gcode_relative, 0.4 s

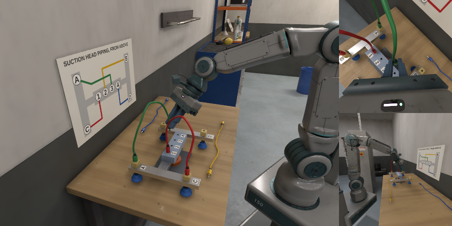R 386 -343 149, 52 -19 -83, -11 -98 15, 14. Base. Camera 776 163 525, -54 -71 -46, -80 60 0

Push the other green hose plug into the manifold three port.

G91 G1 X-4.8 Y22.2 Z-14.4 A6.7 B-7.2 C-7.4 S0.0
